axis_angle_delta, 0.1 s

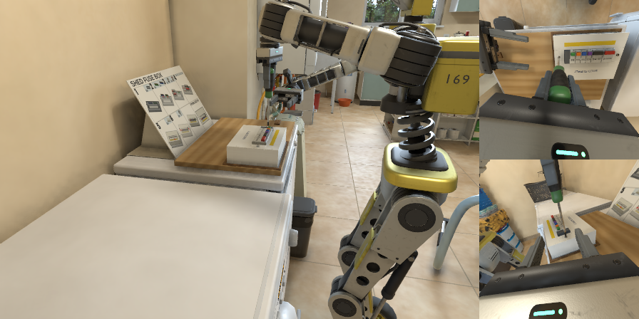R 425 -206 998, 6 99 -14, 100 -6 0, 60. L 440 -112 1086, 0 0 -100, 11 99 0, 29. Base. Camera 100 948 1277, 36 -85 -39, -92 -39 -1

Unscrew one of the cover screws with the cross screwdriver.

left position: -0.1 -0.1 0.0; gripper: 1.9
base: 0.0 0.0 0.0
